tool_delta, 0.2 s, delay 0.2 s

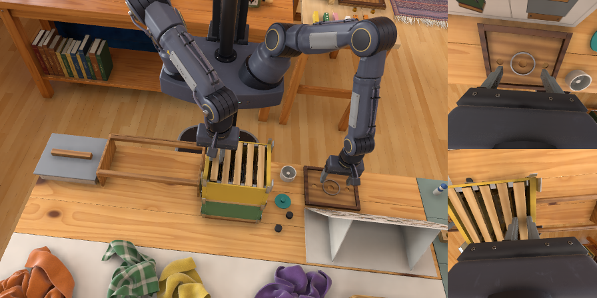R 28 858 571, 0 100 0, -100 0 9, 18. L 457 1065 623, 0 100 0, -100 0 9, 82. Camera 1122, 5 82 57, 100 -6 0

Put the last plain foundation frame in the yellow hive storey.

R503501507500504500491 L501502537500500500500
